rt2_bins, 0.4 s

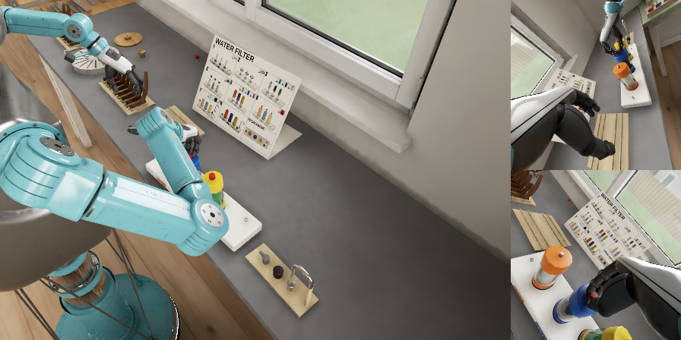R 408 -78 177, 0 0 -100, 97 26 0, 7, tips 15 34 124, 23 53 125, 6 59 125. L 421 252 234, 0 0 -100, -58 82 0, 62, tips 15 -8 125, 24 -85 126, 6 -85 126. Base. Camera 2 -773 948, 48 49 -73, 71 -70 0

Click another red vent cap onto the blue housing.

0 128 128 130 128 128 128 255 128 125 129 129 129 129 128 129 128 128 128 128 128 128 128 89 128 128 128 128 128 128 128 128 128 128 128 128
